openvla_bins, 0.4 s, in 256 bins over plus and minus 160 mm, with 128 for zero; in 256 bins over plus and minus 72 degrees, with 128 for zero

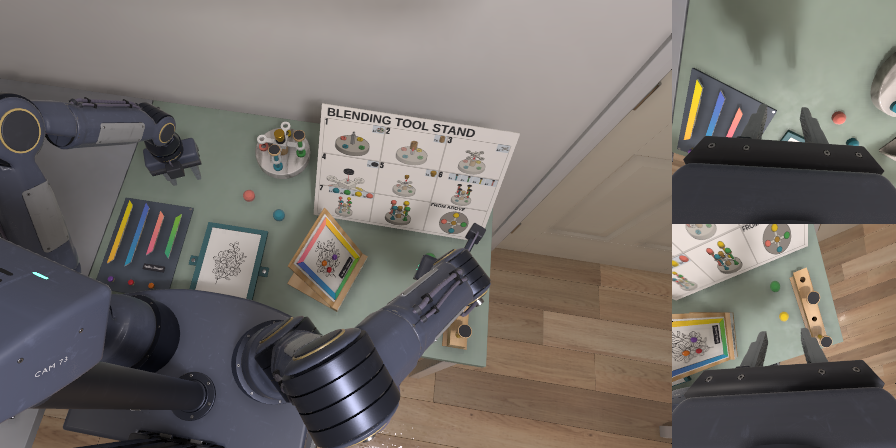R 206 110 923, 10 14 99, 91 39 -14, 47. L -362 -113 1131, 0 37 93, 96 -26 10, 48. Base. Camera 1105, 0 -37 -93

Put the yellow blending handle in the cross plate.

167 173 121 128 120 108 110 128 128 128 128 128 128 110 128 128 128
